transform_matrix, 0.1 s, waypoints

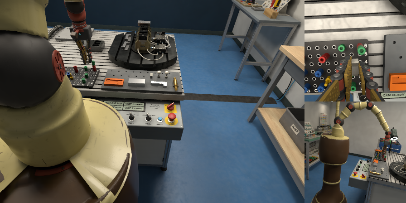R 678 -4 1008, 0 -1 -100, -23 -97 1, 13. Base. Camera -250 -154 1505, 72 -18 -67, -21 -98 4
matrix: 0.973 -0.231 -0.002 0.678 -0.231 -0.973 -0.008 -0.004 0.000 0.008 -1.000 1.008; gripper: 0.013
base: 0.000 0.000 0.000

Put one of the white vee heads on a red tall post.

matrix: 0.972 -0.236 0.001 0.703 -0.236 -0.972 0.001 0.086 0.000 -0.002 -1.000 1.009; gripper: 0.000
